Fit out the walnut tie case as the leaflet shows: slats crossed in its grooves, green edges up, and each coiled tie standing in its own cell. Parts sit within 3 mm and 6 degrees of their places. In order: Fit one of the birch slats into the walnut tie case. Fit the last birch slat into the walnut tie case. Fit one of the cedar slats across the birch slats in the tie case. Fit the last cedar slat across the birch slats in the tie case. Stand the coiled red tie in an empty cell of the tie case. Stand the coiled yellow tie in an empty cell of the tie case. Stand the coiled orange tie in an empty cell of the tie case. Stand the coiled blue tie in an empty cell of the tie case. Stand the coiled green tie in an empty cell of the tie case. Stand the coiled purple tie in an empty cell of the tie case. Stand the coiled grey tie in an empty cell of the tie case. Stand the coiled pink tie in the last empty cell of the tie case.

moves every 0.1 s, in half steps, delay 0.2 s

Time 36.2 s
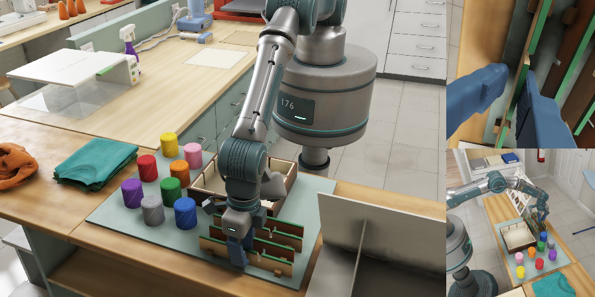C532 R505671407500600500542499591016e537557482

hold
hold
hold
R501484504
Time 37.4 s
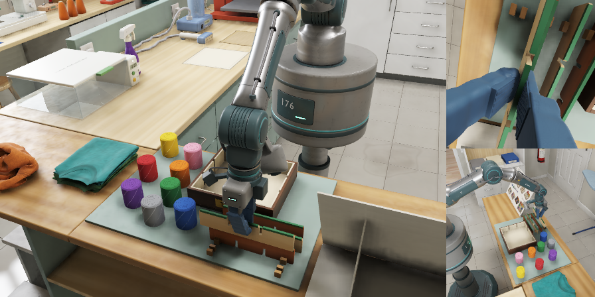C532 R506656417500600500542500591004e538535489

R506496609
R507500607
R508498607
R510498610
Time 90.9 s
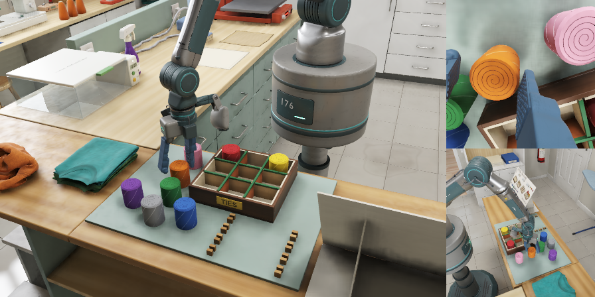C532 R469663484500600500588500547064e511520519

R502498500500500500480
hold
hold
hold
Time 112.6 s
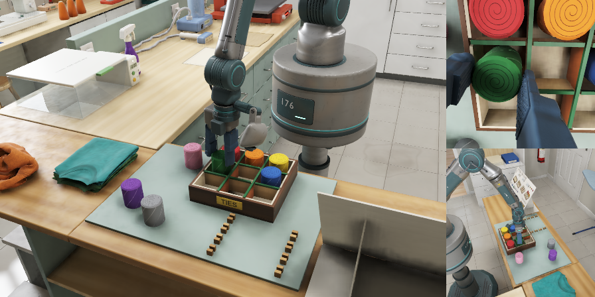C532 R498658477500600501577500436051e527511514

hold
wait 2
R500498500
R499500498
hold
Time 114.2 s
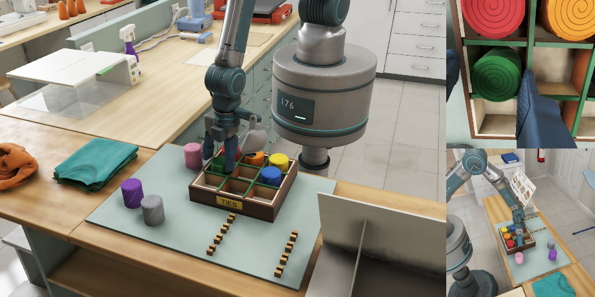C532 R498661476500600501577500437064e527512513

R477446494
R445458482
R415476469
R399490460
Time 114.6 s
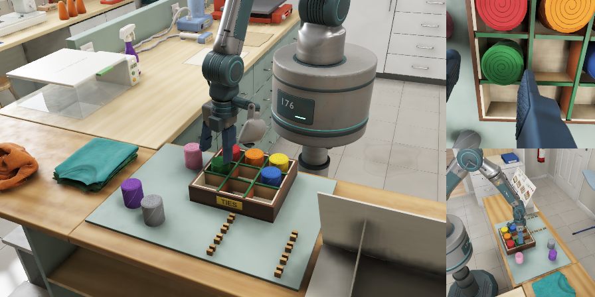C532 R494650475500600500577500437064e527508517

R396496462
R396496464
R396496462
R396498462
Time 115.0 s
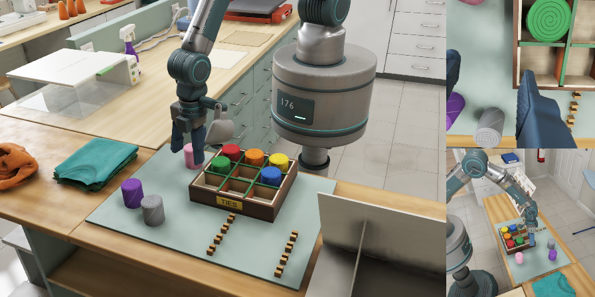C532 R472649467501600501578500437064e517518515

R400504465
R411508470
R426510473498502501500
R453512482
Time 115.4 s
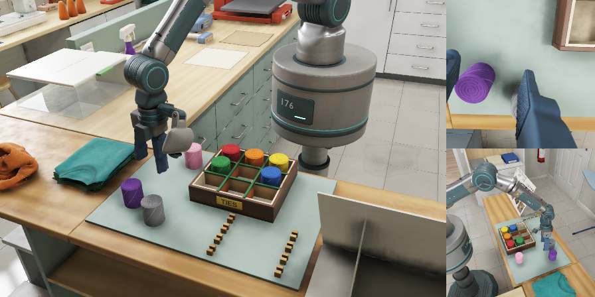C532 R450649459501600501578500437064e507534512

R475514492
R492508498
hold
hold
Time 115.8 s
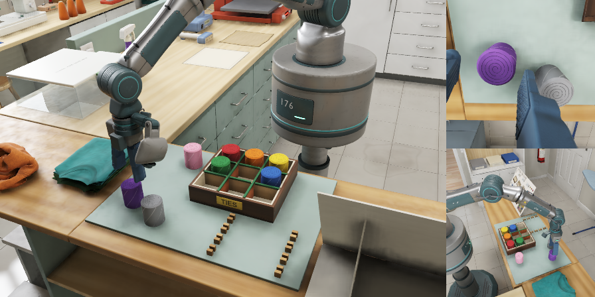C532 R440652456501600500577499436064e503542511

hold
R502508500
R500520500
R500534502
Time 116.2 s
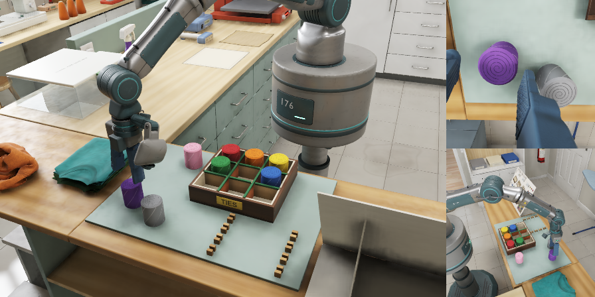C532 R440653455500600500577500436064e503543511

R500540502
R499532504
R499520504
R501508504
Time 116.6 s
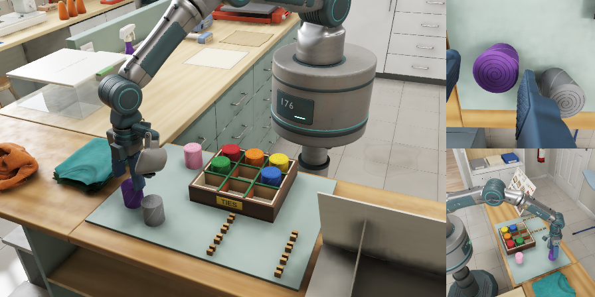C532 R440660455501600500577500436064e502548510

R501502502
hold
R504498501
R504498501500500500480
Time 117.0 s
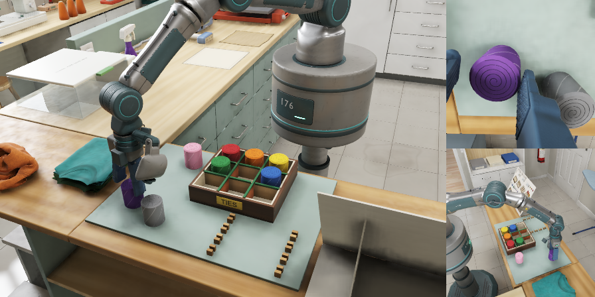C532 R439663456500600500577500436064e501549510

hold
hold
hold
hold
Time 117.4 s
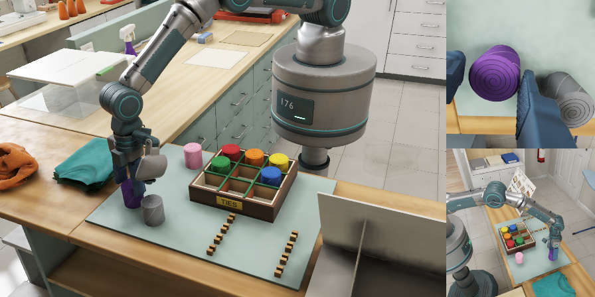C532 R439663456500600500577500436051e501549510

R502498500500500500492
hold
hold
R503482503
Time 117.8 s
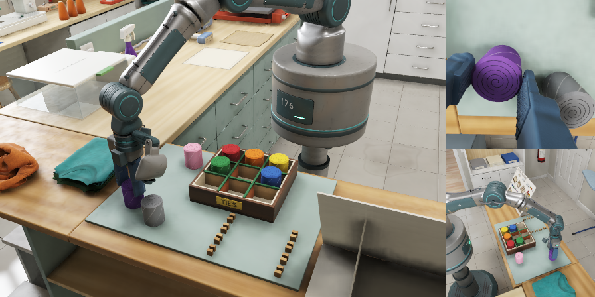C532 R439663456501600500577500436051e501550510

R507464504
R526438504
R548424506
R576430511
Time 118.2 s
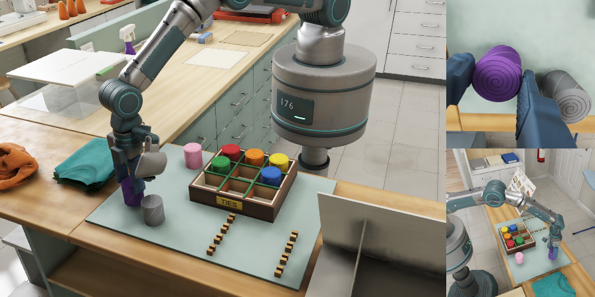C532 R440658456500600500577500436051e503543511

R598452514
R610474513
R611488509
R613496511
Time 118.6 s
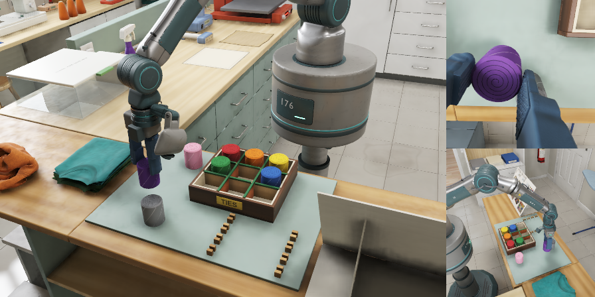C532 R457646458500600499577500436051e514524513

R610500515
R598500514
R582502512
R555502510
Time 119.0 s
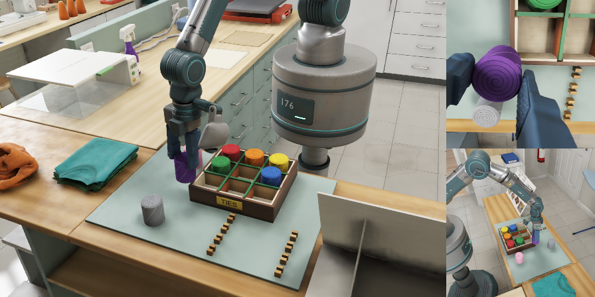C532 R480646460500600500577500436051e525513513

R533502508
R516500504500498500500
hold
R500498502500500500500
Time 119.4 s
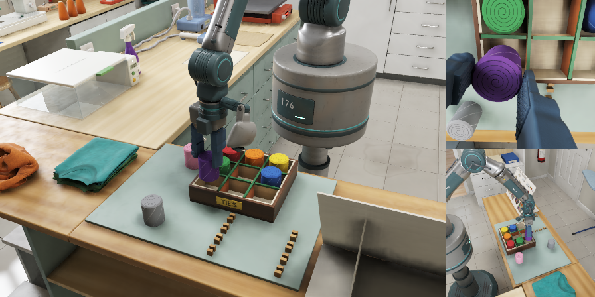C532 R491647461500600500577500436051e529511512

hold
hold
R501496502
R501504502
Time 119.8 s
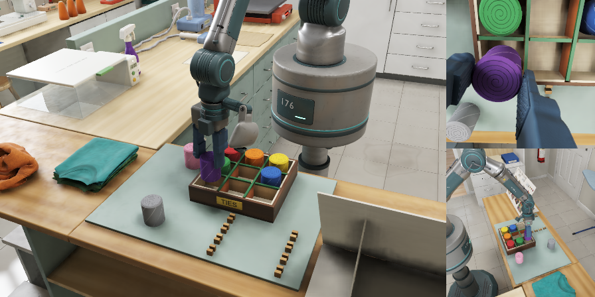C532 R491647461500600500577500437051e529511512

R502516500
R500534500
R500548500
R500548502
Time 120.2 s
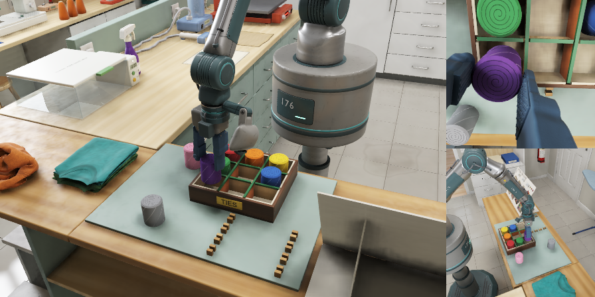C532 R491651461500600500577500437051e528513510

R499534504
R501516504
R501504504
hold
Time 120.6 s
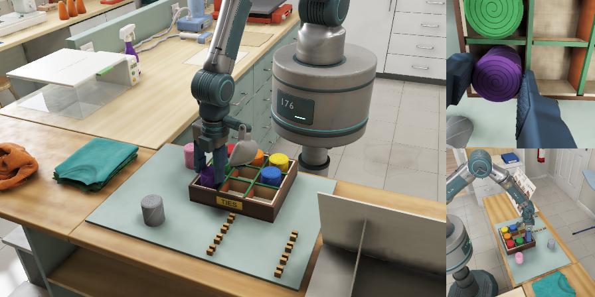C532 R491659461500600500577500437051e525518507

hold
hold
R501502502
R501506502
R501506502
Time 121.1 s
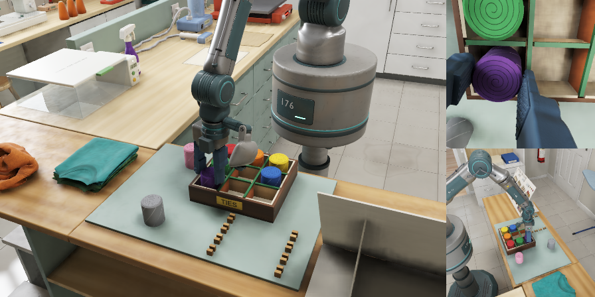C532 R491660461500600500577500437051e525519507

R500502502500500500515
R501500502500500500513
hold
hold
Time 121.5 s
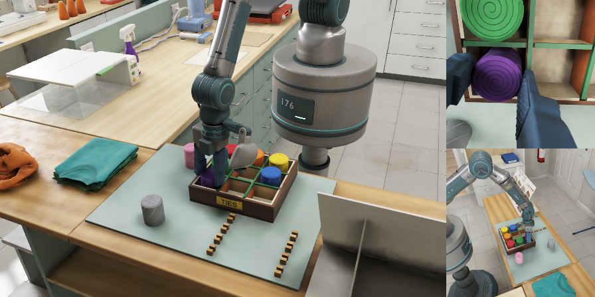C532 R491661461500600500577500437051e525520507

hold
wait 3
R502484500
R502470499
R500460498
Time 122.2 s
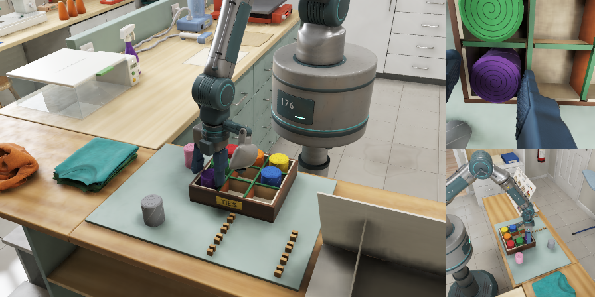C532 R491661461500600500577500437064e525519507

R495458497500498500500
R473466483500490500500
R450480467500482500500
R429494456500476500500
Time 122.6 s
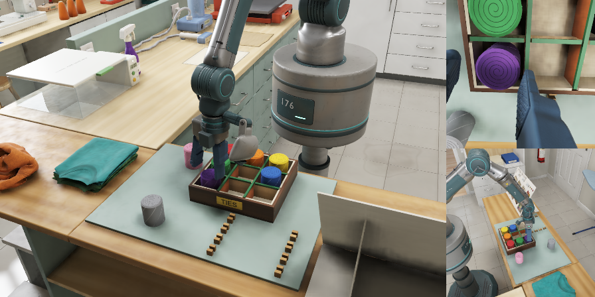C532 R490653460500600500578500438064e526516509

R420500449500472500500
R417500451500472500500
R419498451500472500500
R428498457498476501500
